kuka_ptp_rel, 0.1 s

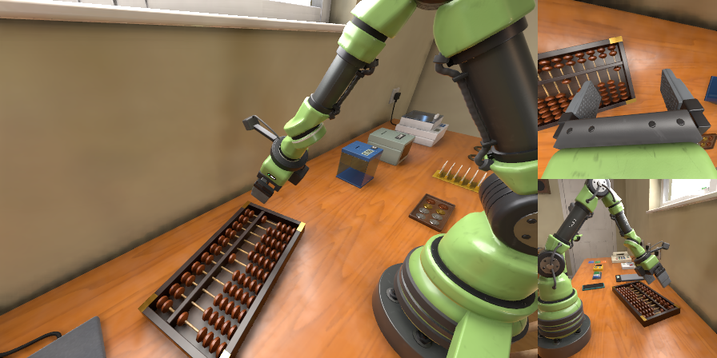R joints -17 32 122 -102 18 89, 349 61 163, 52 -11 -85, 24 -93 27, 94. Camera 66 321 425, 62 -55 -56, -66 -75 0

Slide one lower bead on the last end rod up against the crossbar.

END
